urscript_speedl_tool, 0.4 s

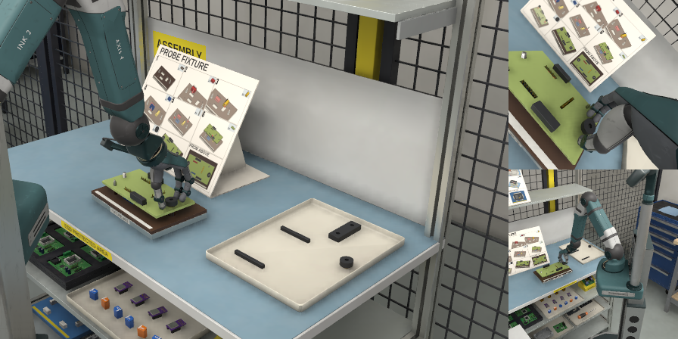R -172 693 1322, 0 100 0, 64 0 77, 36, tips 15 21 124, 24 72 125, 6 72 125. Base. Camera 1608, 1 42 91, 100 -1 0

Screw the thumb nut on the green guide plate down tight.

speedl(in_tool([-0.045, -0.003, -0.001, 0.00, 0.00, 0.09]), a=5)
rq_move(230)
set_thumb([0.006, 0.056, -0.013])
set_index([-0.004, -0.028, -0.005])
set_middle([-0.001, -0.027, -0.008])
set_base([0.000, 0.000, 0.000])
